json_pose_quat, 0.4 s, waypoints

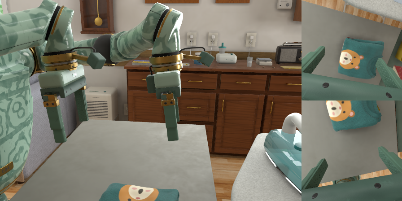R 454 -57 257, 12 -2 -99, 21 -98 4, 109. L 651 31 251, 15 -4 -99, 23 -97 8, 109. Base. Camera 793 -497 487, -33 89 -31, 94 35 0
{"right": {"position": [0.454, -0.057, 0.257], "rotation": [0.015, 0.992, 0.109, 0.060], "gripper": 0.109}, "left": {"position": [0.651, 0.031, 0.251], "rotation": [0.031, 0.989, 0.121, 0.074], "gripper": 0.109}, "base": [0.000, 0.000, 0.000]}

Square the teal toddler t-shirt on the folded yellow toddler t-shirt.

{"right": {"position": [0.450, -0.072, 0.265], "rotation": [0.000, 0.993, 0.107, 0.044]}, "left": {"position": [0.653, 0.023, 0.260], "rotation": [0.014, 0.990, 0.120, 0.069]}, "base": [0.000, -0.001, 0.000]}
